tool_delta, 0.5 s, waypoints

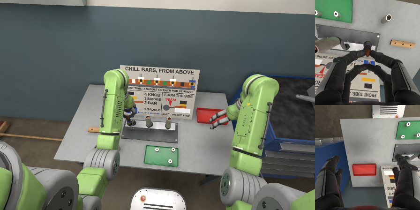R 326 600 307, 0 100 0, -100 0 9, 126, tips 18 -74 147, 18 74 147, -18 74 147, -18 -74 147. L -160 660 405, 0 100 0, -100 0 -3, 7, tips 18 11 144, 18 -12 144, -18 -5 141, -18 5 141. Base. Head 5 55. Camera 1642, 0 82 57, 100 0 0

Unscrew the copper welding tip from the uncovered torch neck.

R500500500500500500500 L500507499500500456493t500472483i500541471m500533476r500467476 B500500500 E501500
